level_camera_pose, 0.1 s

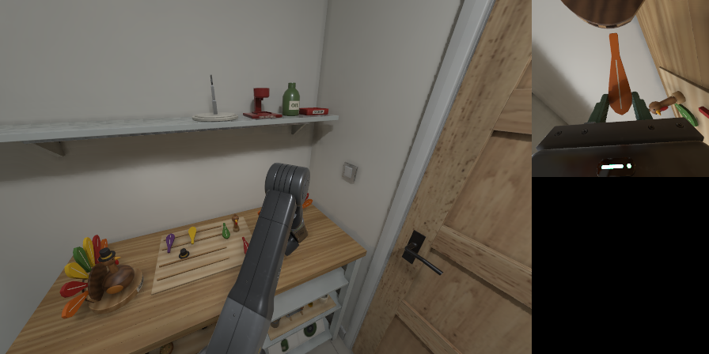R -11 564 752, -44 0 90, -37 91 -18, 41. Base. Camera 1569, 0 42 91, 100 0 0
R497641438456500590463591482041 B500500500

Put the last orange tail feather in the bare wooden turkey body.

R498641438456500590463591482036
